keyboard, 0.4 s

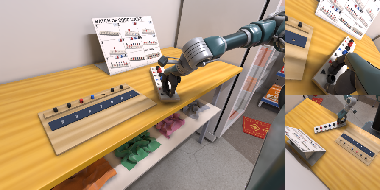R 124 330 558, 0 100 0, -30 0 95, 29, tips 15 24 125, 24 69 125, 6 68 124, -10 39 63, -22 39 58. Base. Camera 367, 2 53 84, 100 -4 0

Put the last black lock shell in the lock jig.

> a14 r29 q2 z3 middle 0 -1 1 ring 0 0 1
